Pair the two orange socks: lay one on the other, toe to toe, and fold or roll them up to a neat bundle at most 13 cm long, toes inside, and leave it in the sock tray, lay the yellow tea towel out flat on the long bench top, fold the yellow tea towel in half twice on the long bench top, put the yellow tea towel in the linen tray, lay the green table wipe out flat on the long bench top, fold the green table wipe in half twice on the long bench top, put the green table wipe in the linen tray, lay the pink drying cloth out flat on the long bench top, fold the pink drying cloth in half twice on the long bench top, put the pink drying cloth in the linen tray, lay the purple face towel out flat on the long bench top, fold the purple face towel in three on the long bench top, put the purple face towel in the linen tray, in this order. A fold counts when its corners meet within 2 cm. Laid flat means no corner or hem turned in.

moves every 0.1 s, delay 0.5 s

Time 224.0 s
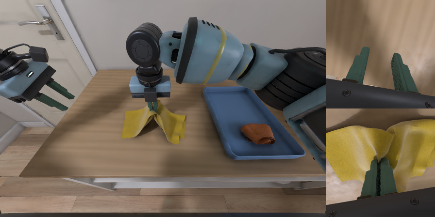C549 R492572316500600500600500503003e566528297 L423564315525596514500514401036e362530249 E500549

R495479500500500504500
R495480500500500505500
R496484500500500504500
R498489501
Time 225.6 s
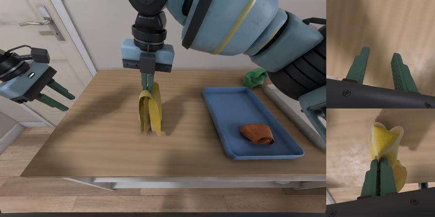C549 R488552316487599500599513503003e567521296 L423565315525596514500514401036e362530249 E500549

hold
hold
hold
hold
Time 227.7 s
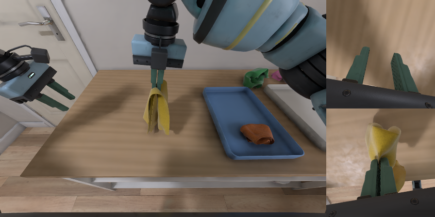C549 R498550316492600500600508503003e574520295 L423566315525596514500514401036e362530249 E500549

R524498499500500497500
R524501500
R524501501500500498500
R525501500500500497500
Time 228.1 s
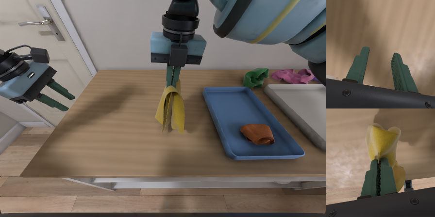C549 R510547316496600500600504503003e583515292 L423564315525596514500514401036e362530249 E500549

R525502499e518500493
R524504500
R518504501
R511504500500500499500
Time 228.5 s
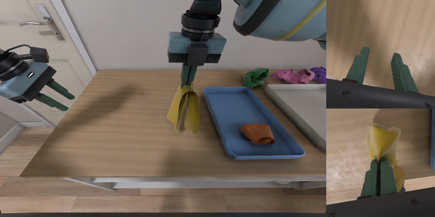C549 R519548316498600500600502503003e591514290 L423565315525596514500514401036e362530249 E500549

R505502500
hold
hold
R500501500
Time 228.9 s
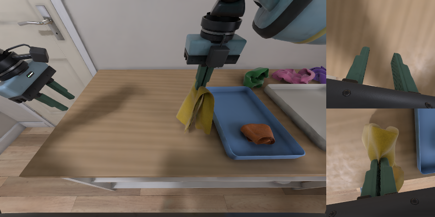C549 R530549316500600500600500503003e598515287 L423564315525596514500514401036e362530249 E500549

R497504500500500499500
R494508500500500498500
R491512500500500496500
R488513500500500495500
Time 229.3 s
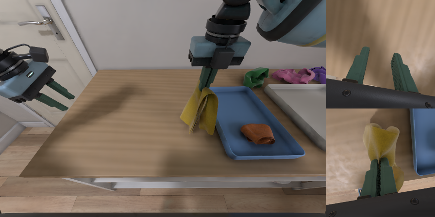C549 R531550316501600500600499503003e599515286 L423564315525596514500514401036e362530249 E500549

R486513500500500496500
R487511500500500496500
R492507500
hold
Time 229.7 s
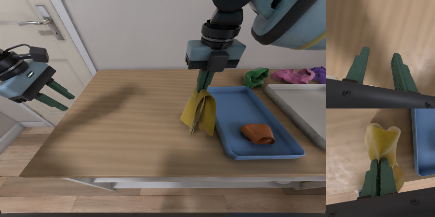C549 R528553316504600500600496503003e596516288 L423564315525596514500514401036e362530249 E500549

hold
hold
hold
hold
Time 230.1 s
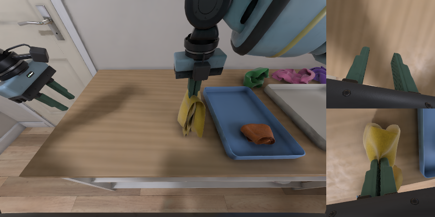C549 R523557316510600500599490503003e590516291 L423564315525596514500514401036e362530249 E500549

hold
hold
hold
Re500511503
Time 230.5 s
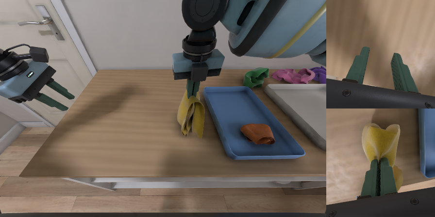C549 R523557316510600500599490503003e590516291 L423564315525596514500514401036e362530249 E500549

Re498520506
R500501500e496523506
Re494522506
R496502500500500499500
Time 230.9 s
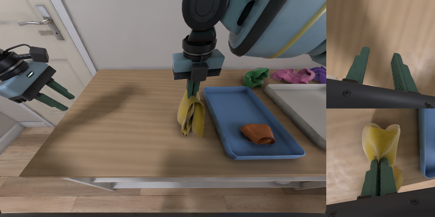C549 R523557316510600500599490503003e590516291 L423564315525596514500514401036e362530249 E500549

R491508500500500497500
R486510500501500496500
R485512500500500496500
R486512501500500496500
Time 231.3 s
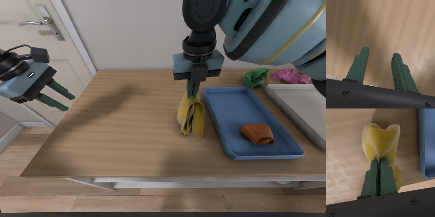C549 R523558316509600500600491503003e589526293 L423565315525596514500514401036e362530249 E500549

R486512501500500496500
R486513501501500496500
R485513500501500497500
R485513500500500497500
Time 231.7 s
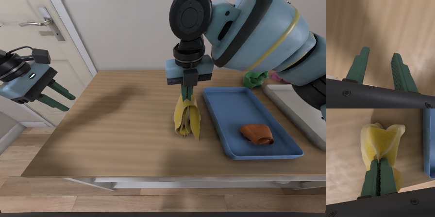C549 R518562316514599500599486503003e583528295 L423565315525596514500514401036e362530249 E500549

R486513500500500497500
R487513500500500497500
R486514499500500497500
R486514500500500497500e482501501
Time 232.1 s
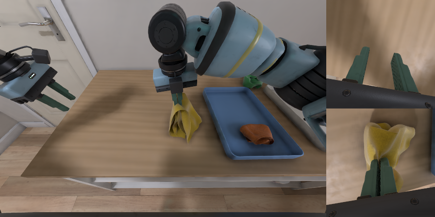C549 R512568316520598501598480503003e575530297 L423565315525596514500514401036e362530249 E500549

R486513500501500497500
R486512500501500497500
R486512500500500498500
R486512500500500498500
